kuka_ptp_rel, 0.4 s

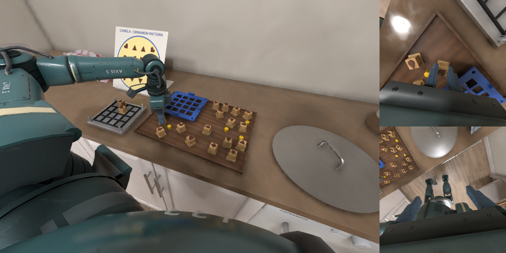R joints 161 28 -116 85 -30 109 -127, 323 -140 1361, 0 0 -100, 0 -100 0, 110. L joints 104 80 -112 108 -90 82 -20, 392 411 948, 0 -1 -100, 74 68 -1, 22. Torso joints 415. Base. Head 37 44. Camera 95 49 1346, 57 43 -70, 60 -80 0

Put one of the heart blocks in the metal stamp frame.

R: PTP_REL {A1 0.07, A2 -0.05, A3 0.04, A4 0.02, A5 0.06, A6 0.00, A7 0.08}
L: PTP_REL {A1 4.01, A2 3.33, A3 4.19, A4 1.29, A5 2.25, A6 7.87, A7 -4.84}
L: GRIP(12.8)
